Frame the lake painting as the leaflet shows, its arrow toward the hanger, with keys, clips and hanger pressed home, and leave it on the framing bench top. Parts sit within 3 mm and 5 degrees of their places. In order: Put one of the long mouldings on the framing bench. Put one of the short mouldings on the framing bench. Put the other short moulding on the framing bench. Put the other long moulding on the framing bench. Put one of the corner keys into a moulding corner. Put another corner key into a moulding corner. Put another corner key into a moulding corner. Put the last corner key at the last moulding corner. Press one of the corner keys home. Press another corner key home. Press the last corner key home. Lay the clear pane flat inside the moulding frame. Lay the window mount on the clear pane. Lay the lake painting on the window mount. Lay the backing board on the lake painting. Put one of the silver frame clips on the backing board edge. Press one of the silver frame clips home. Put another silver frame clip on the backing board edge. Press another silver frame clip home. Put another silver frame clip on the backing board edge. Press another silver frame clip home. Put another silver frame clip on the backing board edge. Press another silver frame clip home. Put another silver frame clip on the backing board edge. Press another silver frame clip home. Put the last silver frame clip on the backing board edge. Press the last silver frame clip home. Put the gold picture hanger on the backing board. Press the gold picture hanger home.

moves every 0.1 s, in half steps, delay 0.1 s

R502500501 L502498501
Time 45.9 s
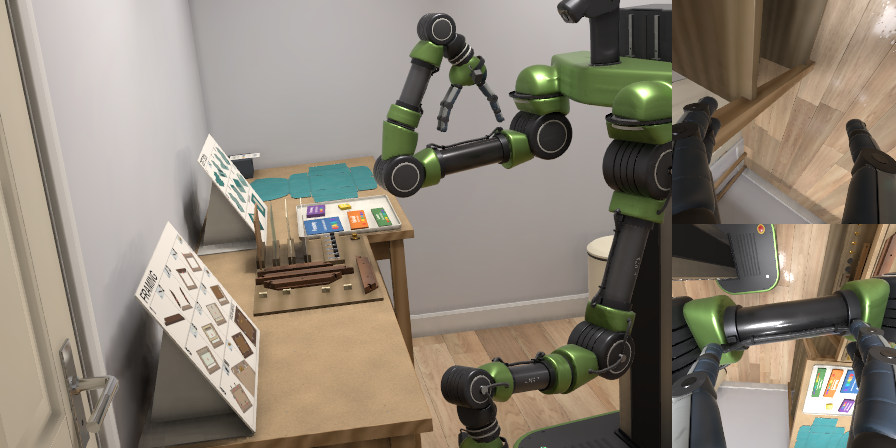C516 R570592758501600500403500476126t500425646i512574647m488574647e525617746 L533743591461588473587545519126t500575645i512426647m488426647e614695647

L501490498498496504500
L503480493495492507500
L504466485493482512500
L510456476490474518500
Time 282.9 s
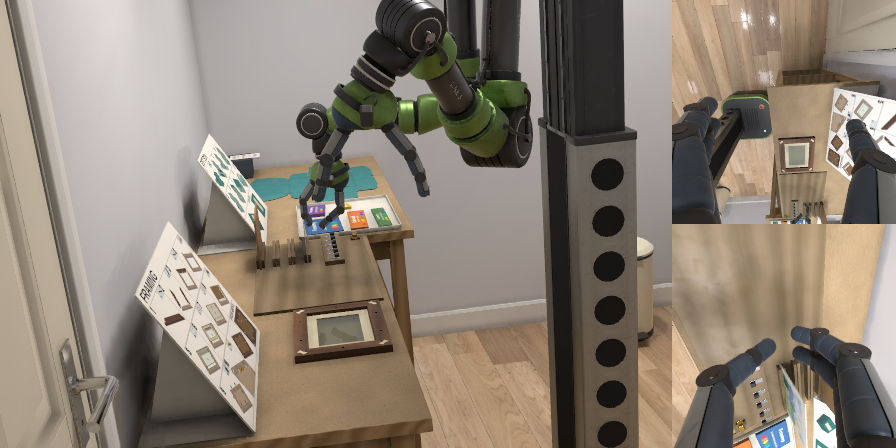C516 R472635736463593496407462495015t500483646i512516647m488516646e562574728 L504574544498600499400498507126t500575645i512426647m488426647e559572601

R466492634502500494500
R466494634502500494500
R466496634503500493500
R469498633502500490500
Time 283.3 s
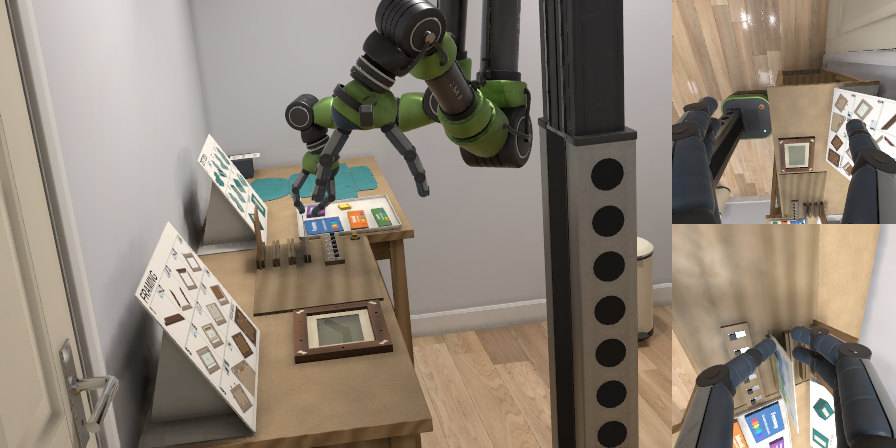C516 R466634757465594496407465494015t500483646i512516647m488516646e551573732 L504574545498600499400498507126t500575645i512426647m488426647e559572601

R473502628503500484500
R477506619502500479500
R483506591503500477500
R489506561502502479500
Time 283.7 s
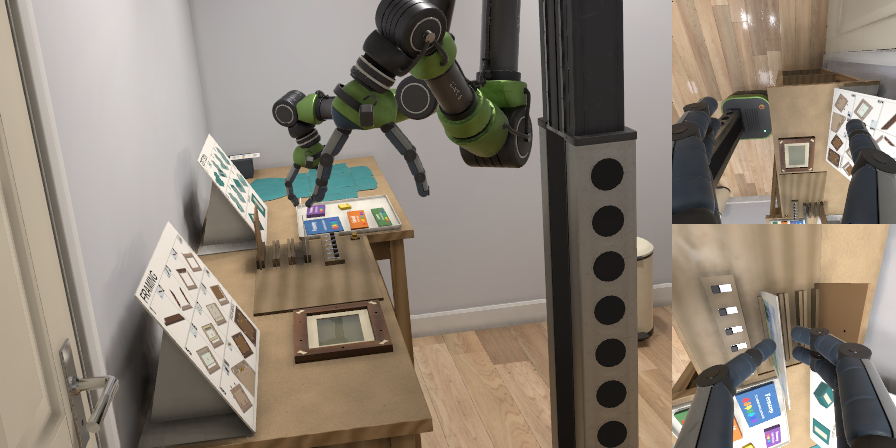C516 R462635778474596497404474494015t500483646i512516647m488516646e536569741 L504574545498600499400498507126t500575645i512426647m488426647e559572601

R495504533503502482500
R497502518504500486500
hold
hold
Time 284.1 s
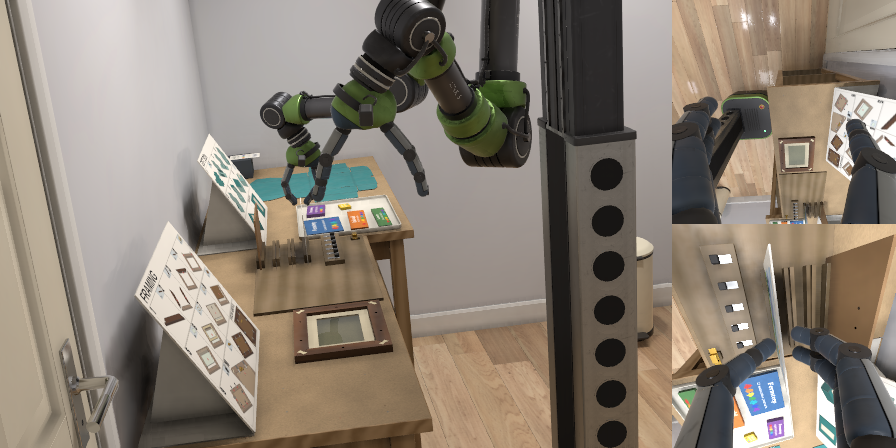C516 R461636784483598498402483494015t500483646i512516647m488516646e530566745 L504574545498600498400498507126t500575645i512426647m488426647e559572602

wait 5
R503500499
hold
hold
R503502499499500497500
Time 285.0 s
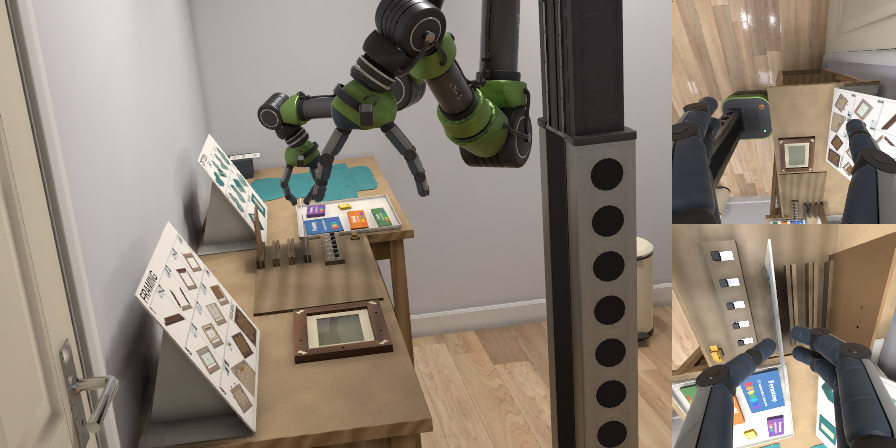C516 R461636784484599499401484494015t500483646i512516647m488516646e529566745 L504574545498600499400498507126t500575645i512426647m488426647e559572602

R501504498500500496500
R501508498501500492500
R501512498500500489500
R502516501501500487500
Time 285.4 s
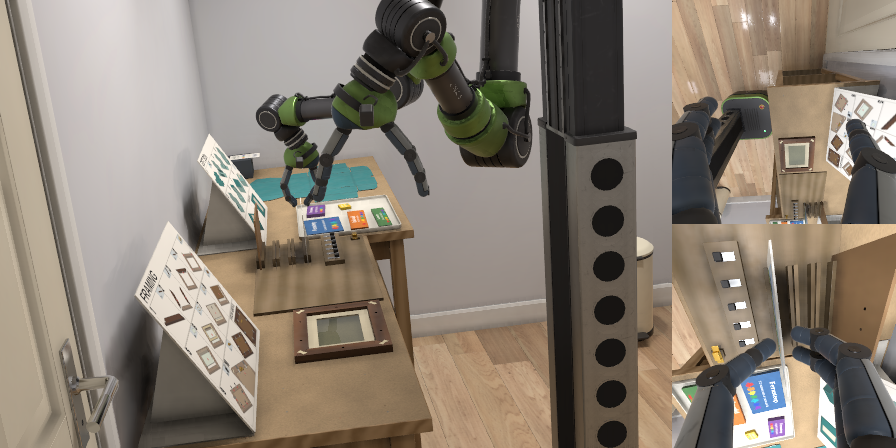C516 R461637784487599499401487494015t500483646i512516647m488516646e528565745 L504574545498600499400498507126t500575645i512426647m488426647e559572602

R502514501501500487500
R502514501500502489500
R503512499499502491500
R503510499501500494500
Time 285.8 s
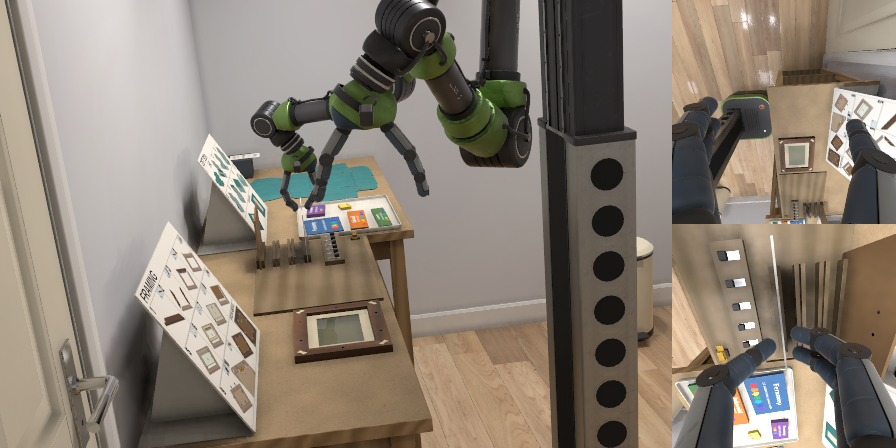C516 R461640784494600499400494494015t500483646i512516647m488516646e524563747 L504574545498600499400498507126t500575645i512426647m488426647e559572602

R503506499501500494500
R500502500
hold
hold
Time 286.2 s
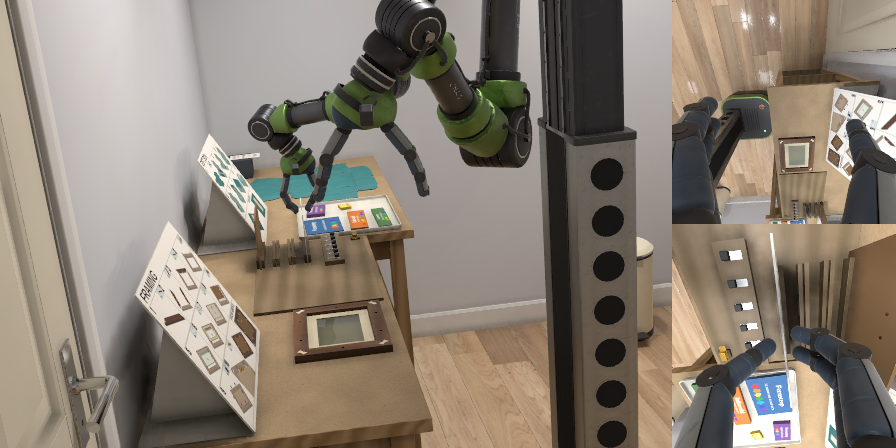C516 R461641784497600499400497494015t500483646i512516647m488516646e521562748 L504574545498600499400498507126t500575645i512426647m488426647e559572602

hold
Rt500505500i500496500m500496500
Ri500495500m500495500
Rt500505500i500495500
Rt500505500i500495500m500495500
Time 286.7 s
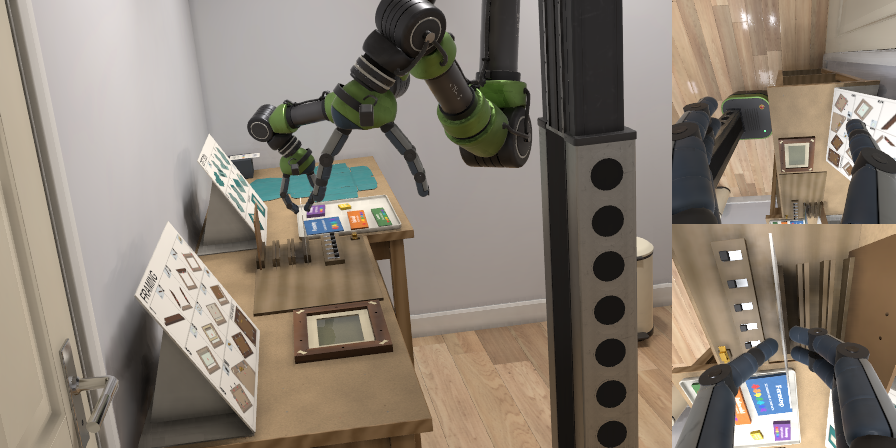C516 R461641784497600499400497494009t500486646i512513647m488513647e521562748 L504574545498600499400498507126t500575645i512426647m488426647e559572602

Rt500505500i500495500m500495500
Rt500505500i500495500m500495500
Rt500504500i500495500m500495500
Rt500504498i500497499m500498499
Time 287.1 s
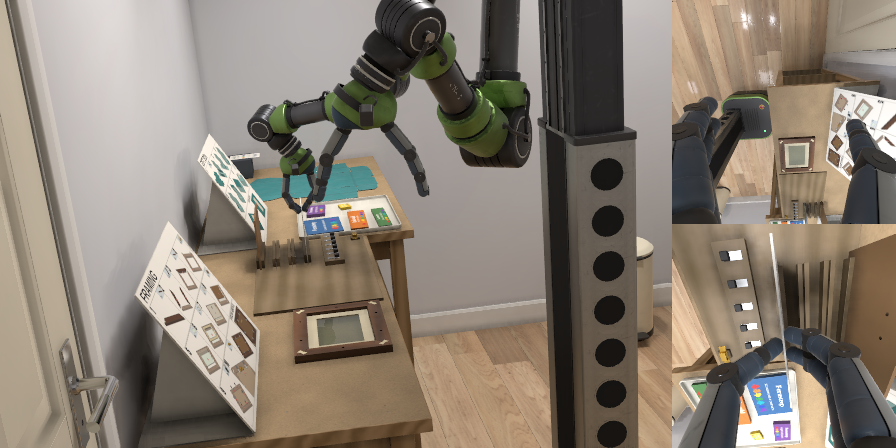C516 R461641784497600499400497494000t500492646i512508647m488508647e521562748 L504574545498600499400498507126t500575645i512426647m488426647e559572602

Rt500508496i500495497m500495497
Rt500511494i500493496m500493496
hold
Rt500510495i500491496m500491496
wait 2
R504490500499500506500
R504482500500500511500
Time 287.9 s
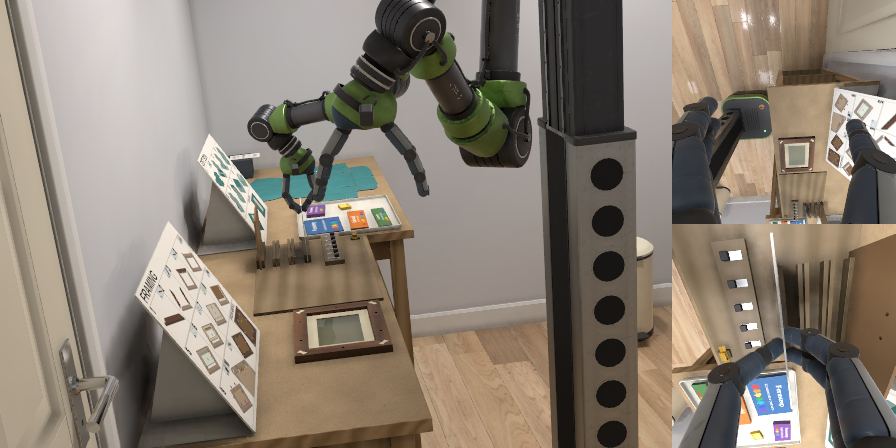C516 R461641784497600499400497494000t500493645i512507646m488507646e521562747 L504574545498600499400498507126t500575645i512426647m488426647e559572602

R506476501499500517500
R506474502499500517500
R506476501499500517500
R504476500499500517500
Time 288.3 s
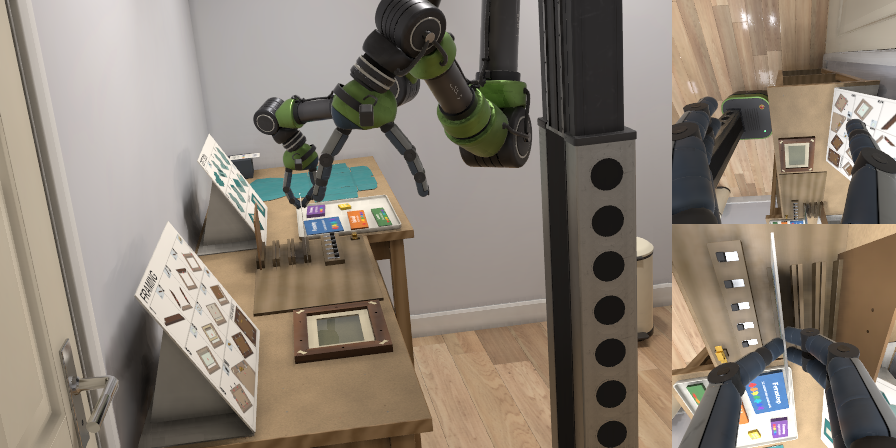C516 R461637784489599499401489494000t500493645i512507646m488507646e526565746 L504574545498600499400498507126t500575645i512426647m488426647e559572602

R504478500499500517500
R505480498499500517500
R506486487497500516500
R509492469497500516500
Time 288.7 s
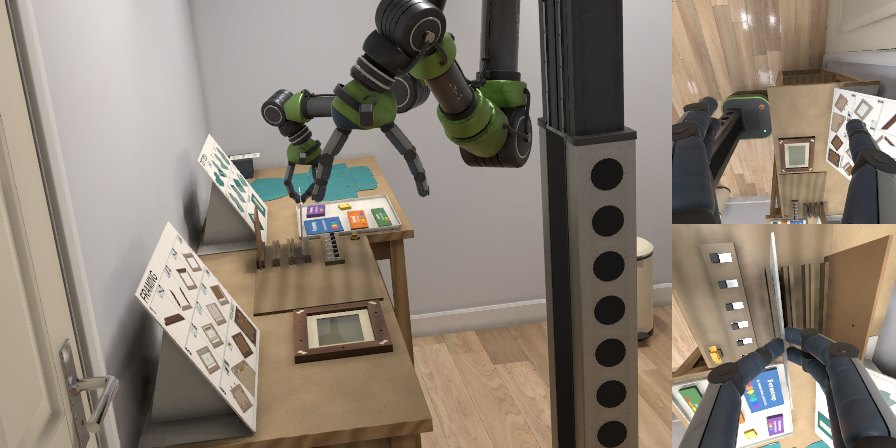C516 R462634784478598498403478494000t500493645i512507646m488507646e533568743 L504574545498600499400498507126t500575645i512426647m488426647e559572602

R513494445499500517500
R516494422498500519500
R519496406498500519500
R521496396498500519500
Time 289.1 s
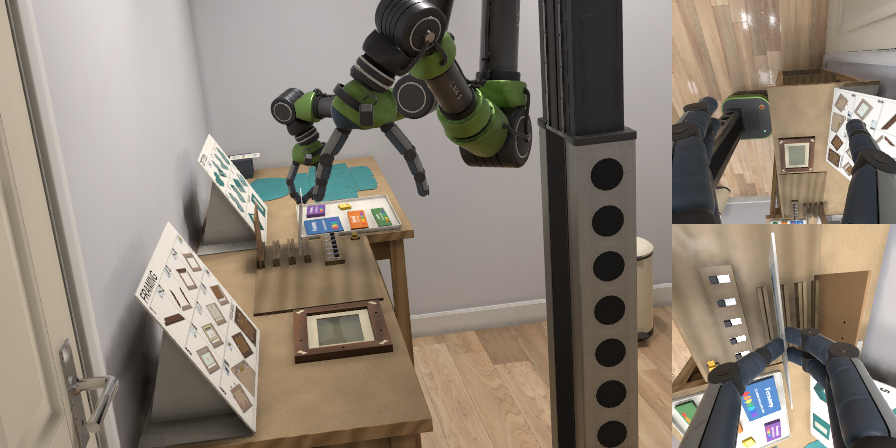C516 R463633773469595498405469495000t500493645i512507646m488507646e543571737 L504574545498600498400498507126t500575645i512426647m488426647e559572601

R521500391499500517500
R520500389498498514500
R518502388497498512500
R517502390498500510500
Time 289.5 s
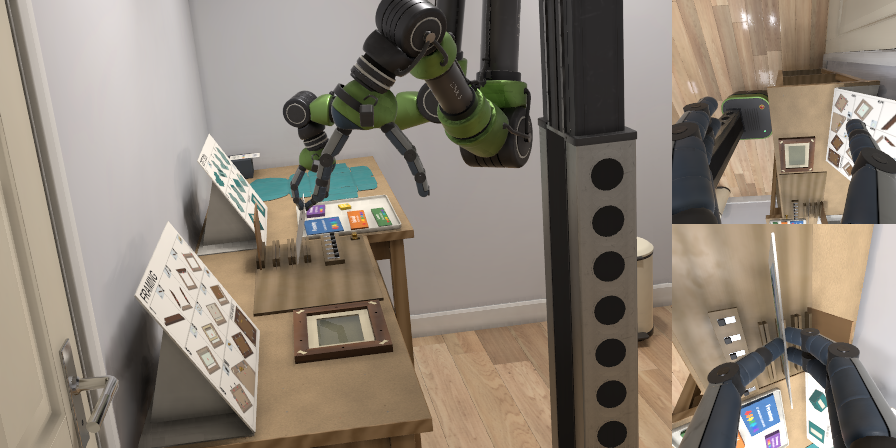C516 R466633757462592498408462494000t500493645i512507646m488507646e552573731 L504574545498600499400498507126t500575645i512426647m488426647e559572601

R515502389499500508500
R515502389497500507500
R517502390498500506500
R519502391498500506500
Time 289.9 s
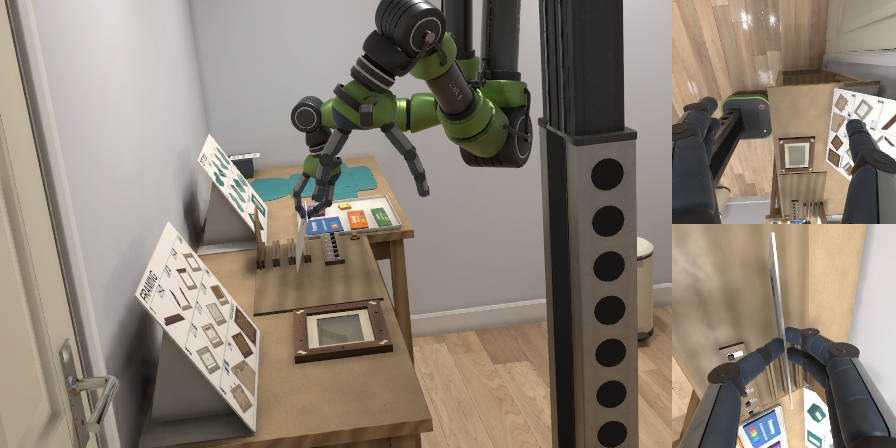C516 R467633738457590498410457495000t500493645i512507646m488507646e561574728 L504574545498600499400498507126t500575645i512426647m488426647e559572601

R523502390498498506500
R523502390498498506500
R523504390
R523506390498500504500
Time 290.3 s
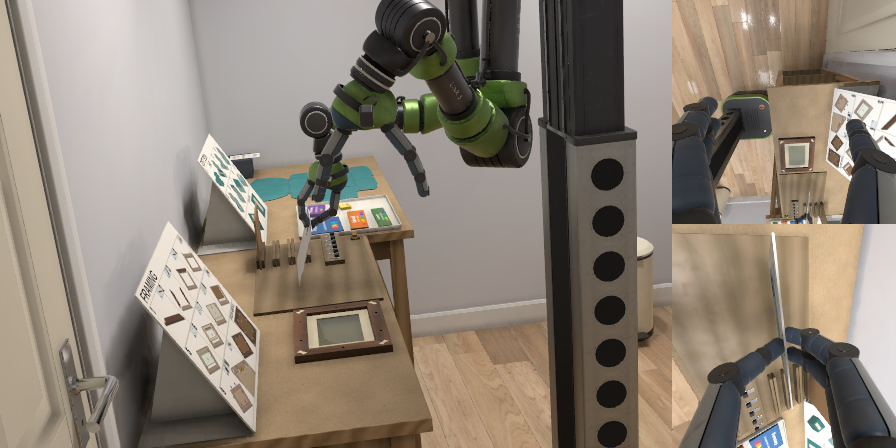C516 R470634720455589497411455494000t500493645i512507646m488507646e566574728 L504574544498600499400498507126t500575645i512426647m488426647e559572601

R521504389498500504500
R523504390498500504500
R523502392498498504500
R523504392498498504500
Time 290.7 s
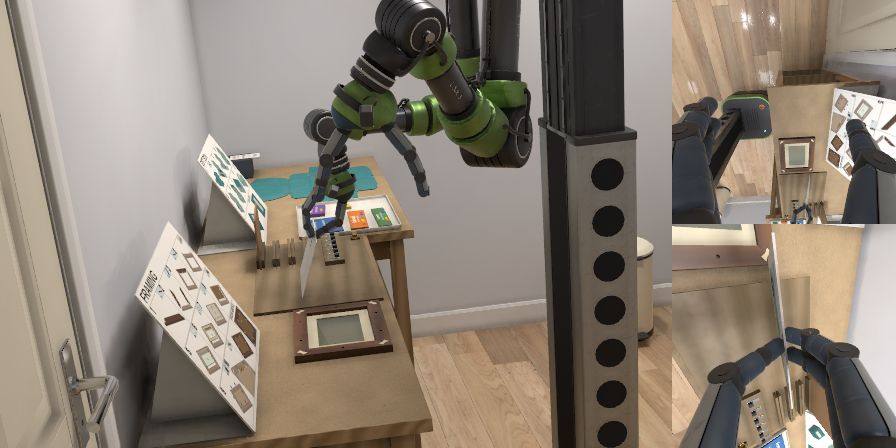C516 R474635702453588498412453495000t500493645i512507646m488507646e567574729 L504574544498600499400498507126t500575645i512426647m488426647e559572601

R521502391498498506500
R521502389
R521504389497500503500
R521506389
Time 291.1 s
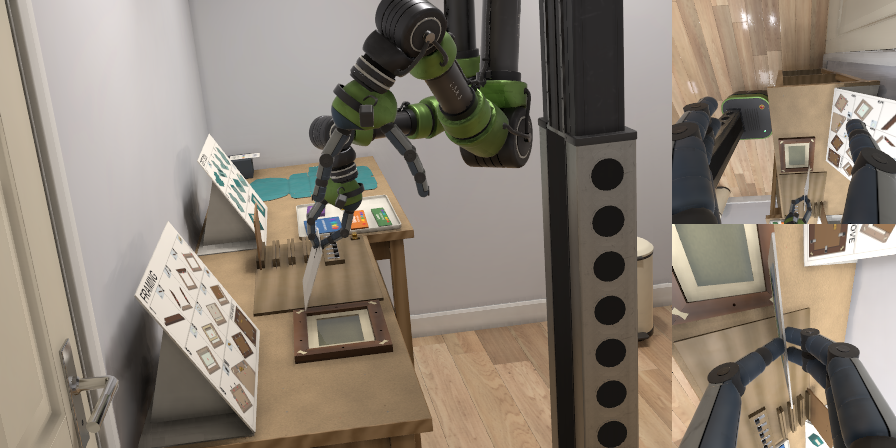C516 R477635683451587497413451494000t500493645i512507646m488507646e564574729 L504574544498600499400498507126t500575645i512426647m488426647e559572601

R521506389497500501500
R523508392
R521508400
R518508412
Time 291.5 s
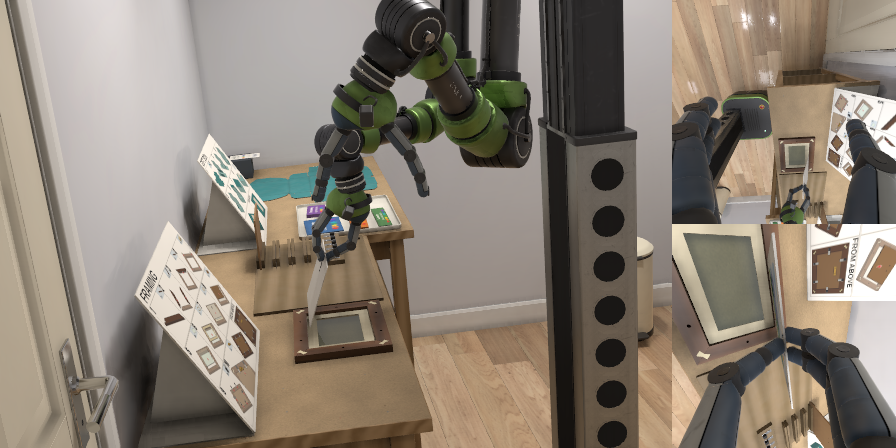C516 R480637665450587497414450495000t500493645i512507646m488507646e558573724 L504574544498600499400498507126t500575645i512426647m488426647e559572601

R513506434
R509504454
R507500475
R505500489t500509496
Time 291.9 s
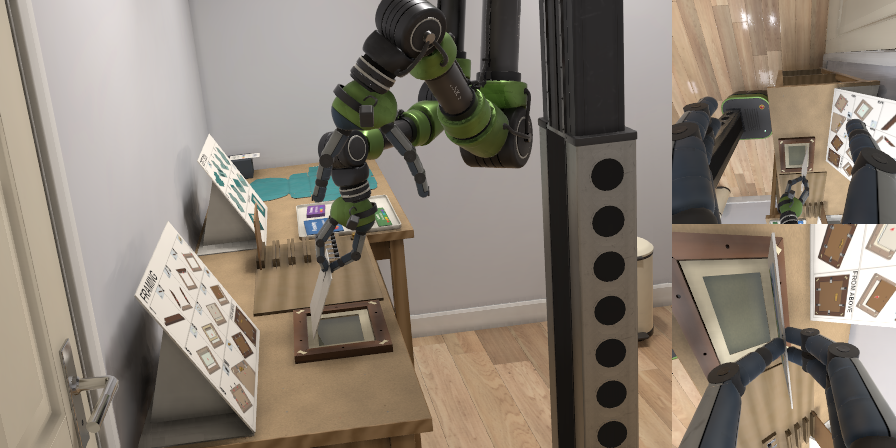C516 R482638653450587497413450495000t500493645i512507646m488507646e553573718 L504574544498600499400498507126t500575645i512426647m488426647e559572601

hold
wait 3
R501498503
R500498504
hold
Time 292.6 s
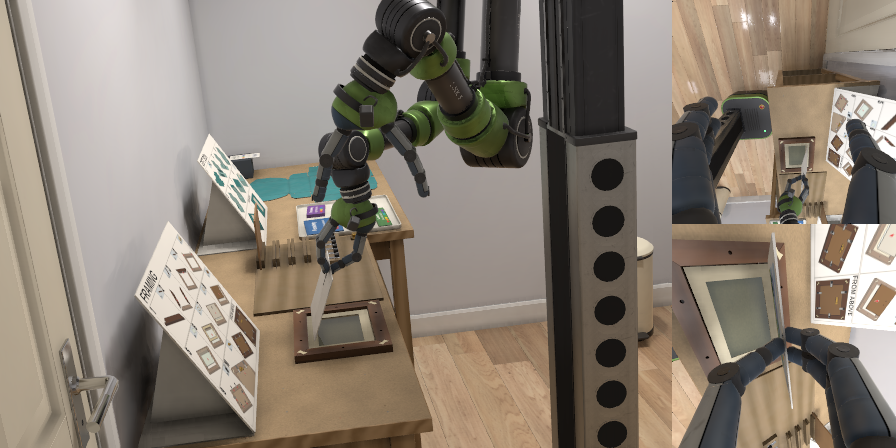C516 R482638653450587496413450495000t500493645i512507646m488507646e553573717 L504574544498600499400498507126t500575645i512426647m488426647e559572601

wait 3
R501500503
R498502504497500501500
R496504505
R496504505496498500500t500508497i500490496
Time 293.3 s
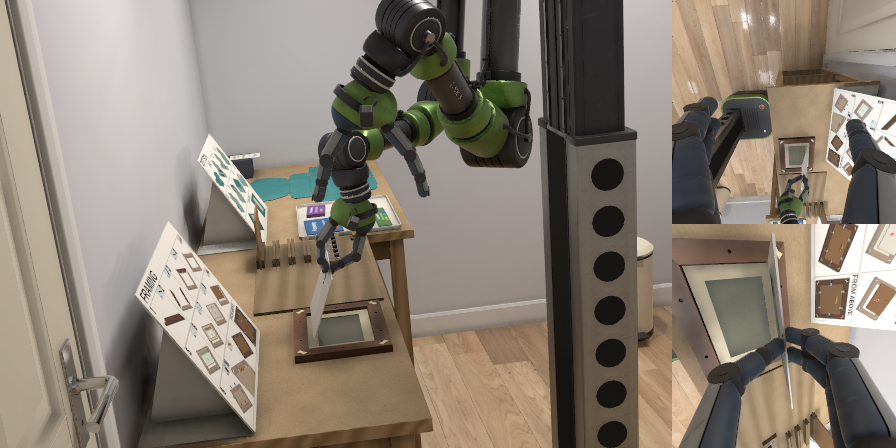C516 R481638653450587496413450495000t500493645i512507646m488507646e553573717 L504574544498600499400498507126t500575645i512426647m488426647e559572601

R498504506496498500500
R498504506496498500500
R498504504496498500500
R498506504
